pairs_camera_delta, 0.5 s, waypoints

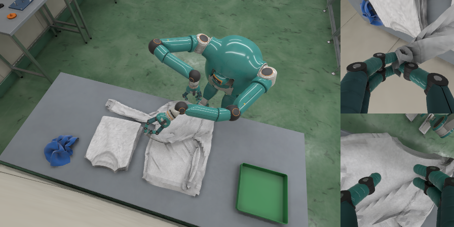R 148 -103 1308, 3 48 88, 99 -11 2, 50, tips 0 -34 145, 12 33 147, -12 33 147. L -129 99 1080, -81 55 22, 59 76 27, 0, tips 0 6 143, 12 -7 145, -12 -7 145. Base. Camera 1218, 1 -47 -88

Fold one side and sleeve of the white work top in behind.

R: position x=-77 y=-25 z=-6 rotation rx=+0.5 ry=-0.7 rz=+3.1 grip=+1 thumb thumb_x=+0 thumb_y=+0 thumb_z=+0 index index_x=+0 index_y=+0 index_z=+0 middle middle_x=+0 middle_y=+1 middle_z=+0 | L: position x=-3 y=-8 z=+12 rotation rx=+0.9 ry=+1.6 rz=+1.5 grip=+1 thumb thumb_x=+0 thumb_y=-10 thumb_z=-5 index index_x=+0 index_y=+8 index_z=-4 middle middle_x=+0 middle_y=+8 middle_z=-4 | base forward=+0 left=+0 turn_left=+0.0
